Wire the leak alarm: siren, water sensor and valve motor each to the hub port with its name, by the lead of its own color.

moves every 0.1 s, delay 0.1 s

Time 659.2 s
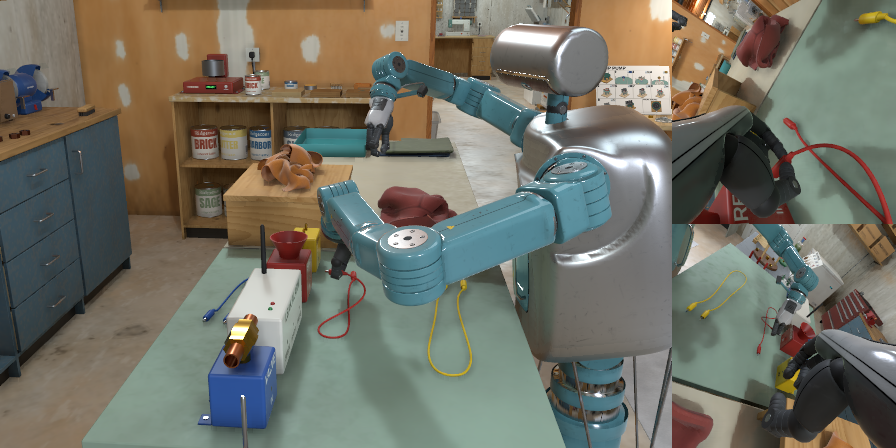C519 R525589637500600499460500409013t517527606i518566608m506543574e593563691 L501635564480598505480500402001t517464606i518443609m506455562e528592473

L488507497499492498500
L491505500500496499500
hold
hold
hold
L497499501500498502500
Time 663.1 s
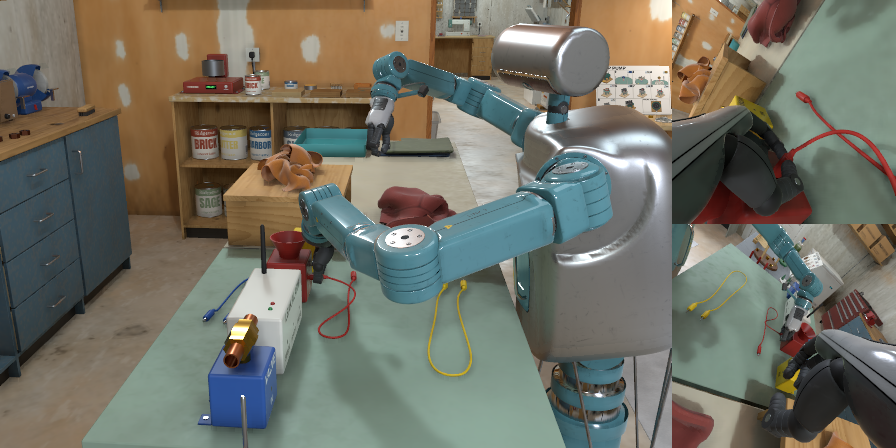C519 R525589637500600500460500409013t517527606i518566608m506543574e593563691 L490637563479598502489500401000t520464606i519443608m506455562e527593475

L504500499
hold
Lt502483490i504518488
Lt502481488i504519486
hold
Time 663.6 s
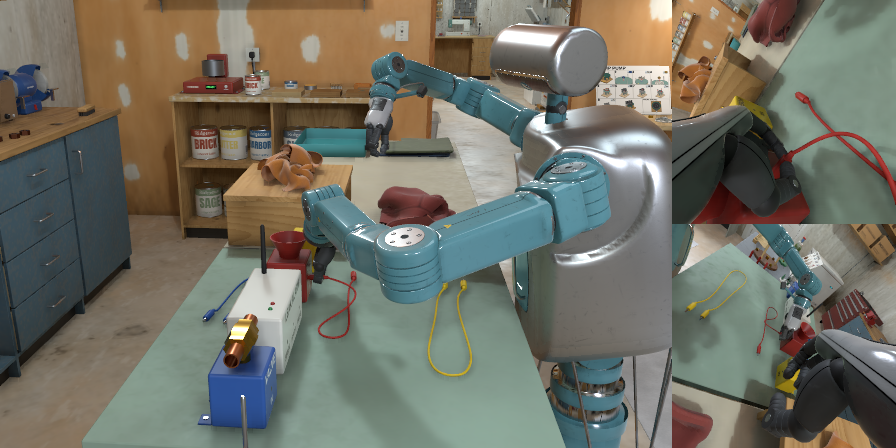C519 R525589637500600499460500409013t517527606i518566608m506543574e592563691 L491637563479598502490500401000t518464606i518443609m506455562e527592474

Lt502485491i503515490
L501500500t501495497i501506497
L500500500t500501500i499500500
L499500501t500501500i499499500
Lt500502500i500498500
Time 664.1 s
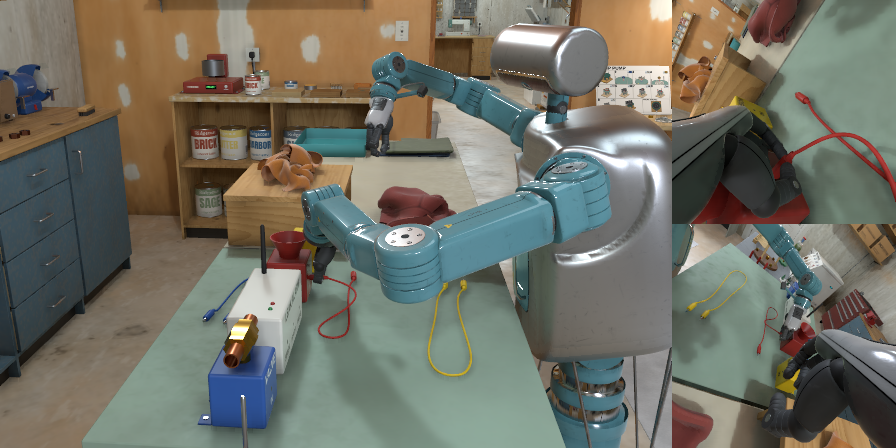C519 R525589637500600500460500409013t517527606i518566608m506543574e593563691 L491637563479598502490500401002t518466606i518442609m506455562e527592474

Lt500502500i500498499
L500500500t499506501i499493499m500501502
Lt499508501i499491499m500501505
Lt499506501i499494500m500501506
Lt500500499i500499500m500500506
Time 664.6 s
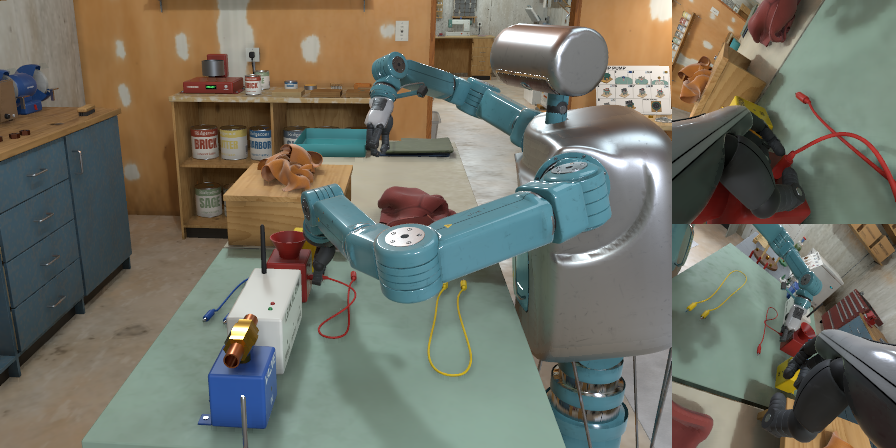C519 R525589637500600500460500409013t517527606i518566608m506543574e593563691 L491637563479598502490500401013t517473607i517434608m506456566e527592474

L504491502t500503499i500496499m500500506
L510480504t499509500i499491499m500500505
L515477508500509501500t498514504i498485504
L517482512500521502500t497515512i498483514m500500502
L517488514500529502500t498512513i499491512
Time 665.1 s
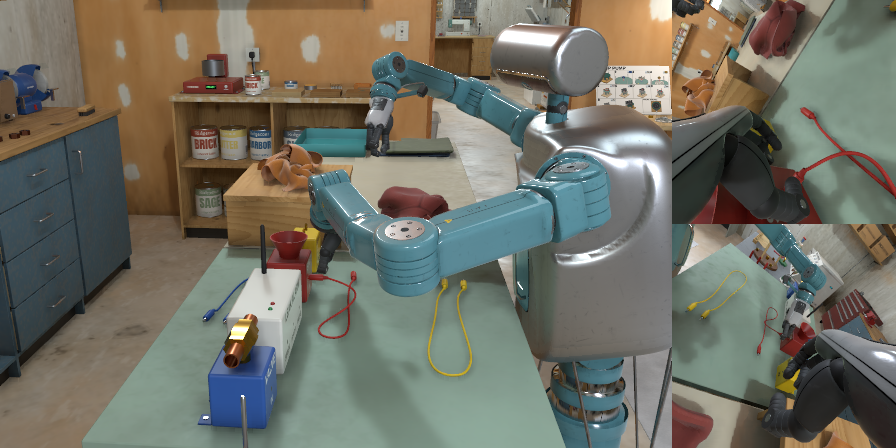C519 R525589637500600500460500409013t517527606i518566608m506543574e593563691 L496629566478597504481500402030t516483609i516422610m506456573e526590475

L516491515501532502500i500497508
L516494516502532502500i500498503
L517496516502532502500e494500523
L517497517502532502500
L516497517502532502500t500502501
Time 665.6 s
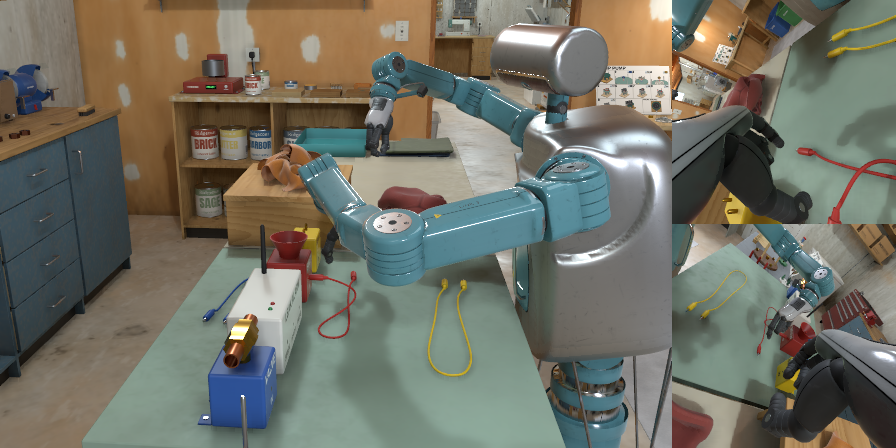C519 R525589637500600500460500409013t517527606i518566608m506543574e593563691 L505626574481596519430500429044t515493621i515412622m506456574e523590485

L516499517502532502500
L516500517502532502500
L515504517503532501500
L514508515503531501500e500499536
L510514510502524500500e501501527
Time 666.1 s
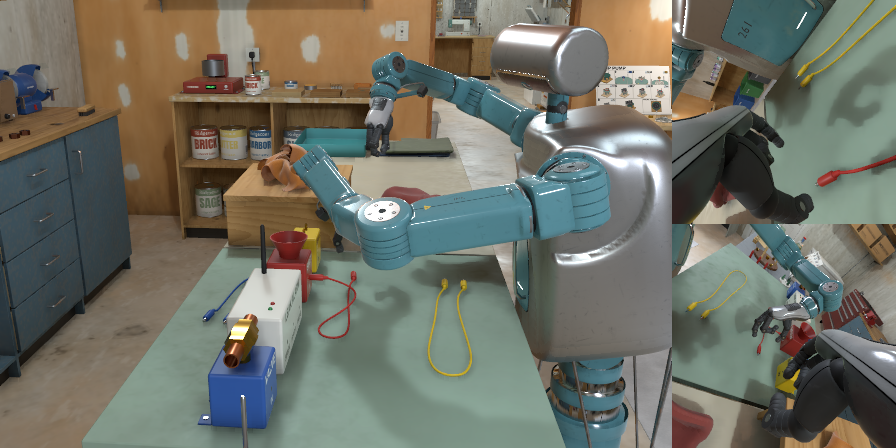C519 R525589637500600500460500409013t517527606i518566608m506543574e593563691 L513626584494595532402500480046t515495622i515412622m506456574e521591503

L505516505501515500500
L502514502501507500500t499500500
Lt500500499
hold
Lt501500500
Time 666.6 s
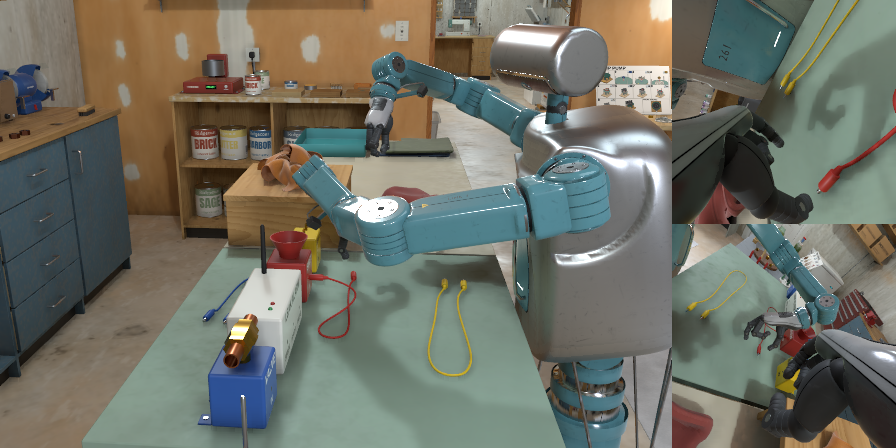C519 R525589637500600500460500409013t517527606i518566608m506543574e592563691 L516632586500594535400500500046t514495621i515412622m506456574e521592511

hold
L499507495t499500501
L498517489
L499522489499500500500t499500500
L500520495
L501514499
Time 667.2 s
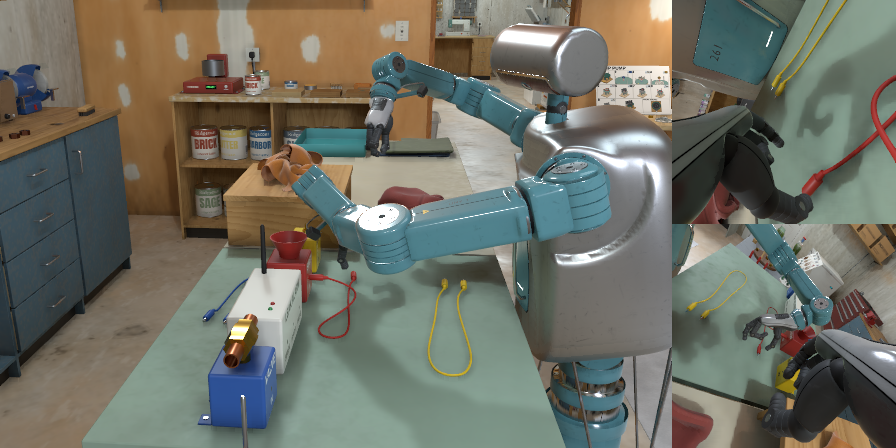C519 R525589637500600500460500409013t517527606i518566608m506543574e593563691 L515637583500594534400500500045t514494622i515412622m506456574e522595508

L500508500
L502503499
L507500500
L510499500
L510499501
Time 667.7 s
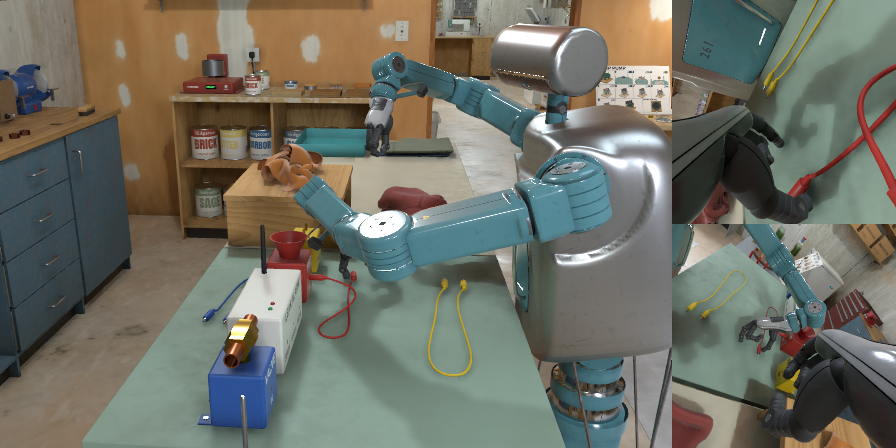C519 R525589637500600500460500409013t517527606i518566608m506543574e593563691 L517641582500594534400500500045t514494622i515412622m506456574e522598508

L507500500
L503500500
hold
hold
L496497501500499500500t501498496i500504494
